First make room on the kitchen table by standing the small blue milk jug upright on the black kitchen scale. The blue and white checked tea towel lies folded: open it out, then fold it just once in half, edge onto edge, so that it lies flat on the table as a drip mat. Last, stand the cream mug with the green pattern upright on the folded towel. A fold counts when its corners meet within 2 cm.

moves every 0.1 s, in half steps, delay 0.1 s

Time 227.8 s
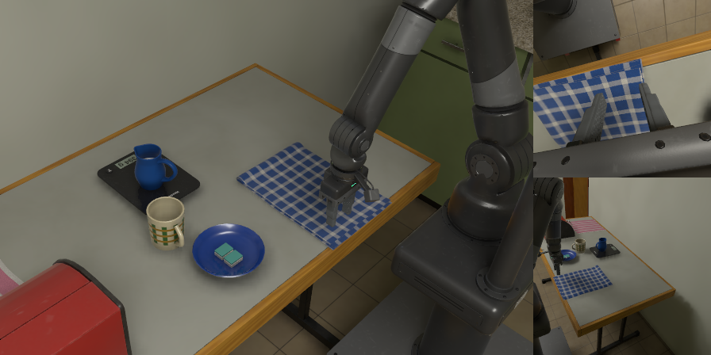C540 R550752511501600500429501429046e596611544

R497550503500504500500
R496544501
R496536501500502502500
R498522500
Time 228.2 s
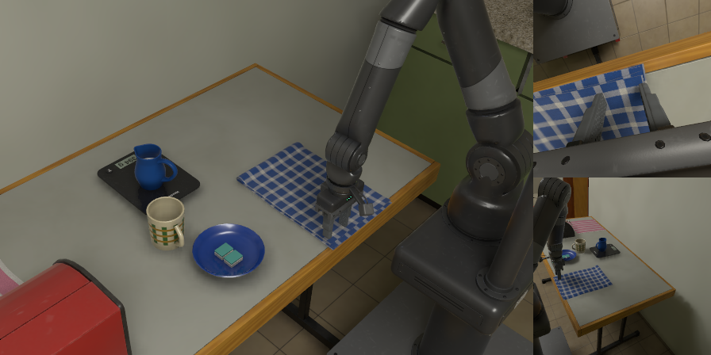C540 R549762512501600500428500431046e586616544

hold
hold
R500498502
hold
R500504500
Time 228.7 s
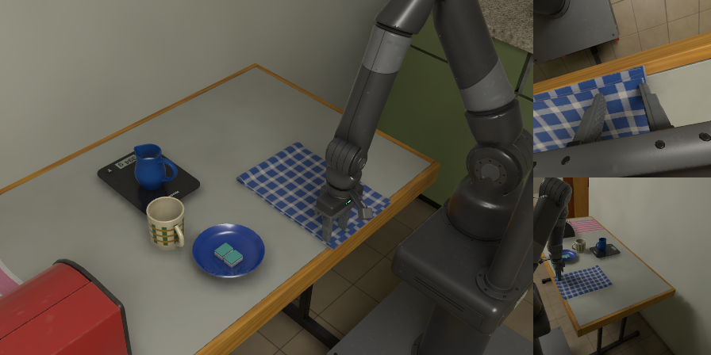C540 R549763512500600500428500431046e585616543

R500508500
R500510500
R500510500
R500498500
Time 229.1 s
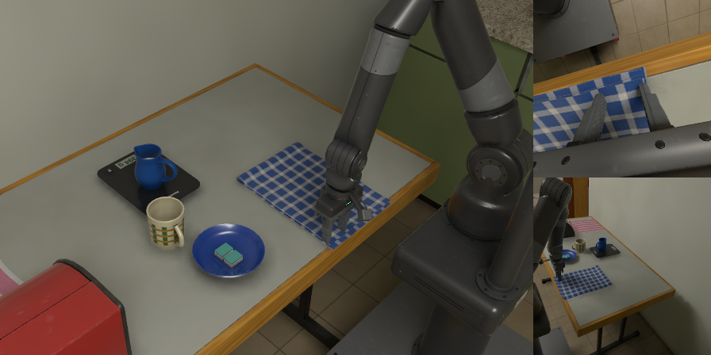C540 R549764512500600500428500431046e583616543

hold
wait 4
R500500500500500500490
R500500500500500500490
R500502500500500500490
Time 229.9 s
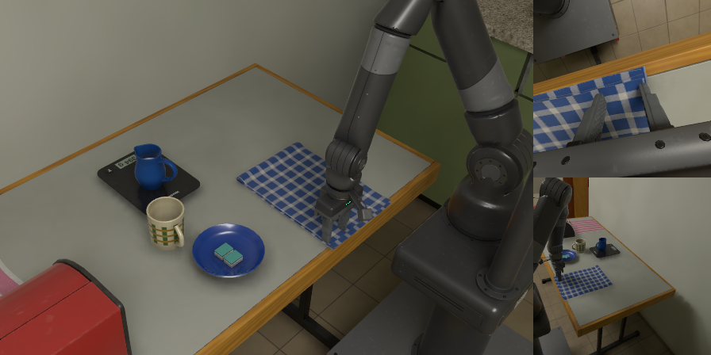C540 R549764512500600500428500431046e584616543

hold
R500500500500500500490
R500500500500500500490
R500500500500500500490
R500502500500500500490
